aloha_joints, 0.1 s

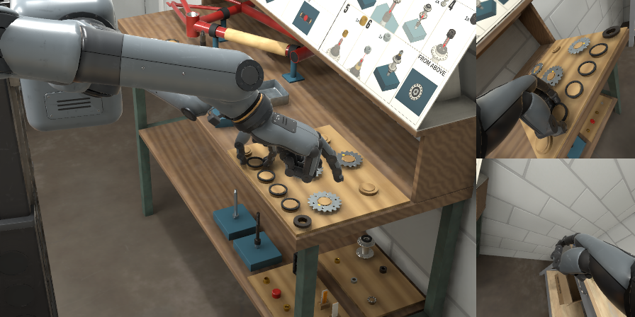R joints 64 147 -75 140 -95 37 -135, 378 -388 363, 9 -3 -100, 94 -34 9, 0, tips 35 77 95, 30 110 121, 6 40 65, -13 38 60. L joints -2 44 -44 112 4 -49 44, 455 169 26, -1 0 -100, -97 26 1, 37, tips 16 -15 123, 26 -69 125, 6 -68 124, -13 -40 60. Torso joints 791. Base. Camera 53 -1368 1094, 19 81 -56, 97 -22 0
[-0.032, 0.766, -0.773, 1.948, 0.075, -0.854, 0.765, 0.39, 0.016, -0.015, 0.123, 0.026, -0.069, 0.125, 0.006, -0.068, 0.124, -0.013, -0.040, 0.060, 1.124, 2.567, -1.304, 2.450, -1.665, 0.638, -2.355, 0.00, 0.035, 0.077, 0.095, 0.030, 0.110, 0.121, 0.006, 0.040, 0.065, -0.013, 0.038, 0.060, 0.791, 0.000, 0.000, 0.000]

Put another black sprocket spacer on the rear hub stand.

[-0.029, 0.767, -0.772, 1.950, 0.078, -0.856, 0.764, 0.24, 0.018, -0.023, 0.123, 0.026, -0.065, 0.124, 0.006, -0.065, 0.123, -0.013, -0.041, 0.059, 1.124, 2.565, -1.304, 2.449, -1.666, 0.639, -2.354, 0.00, 0.035, 0.077, 0.094, 0.029, 0.110, 0.120, 0.006, 0.040, 0.065, -0.013, 0.038, 0.060, 0.792, 0.000, 0.000, 0.000]
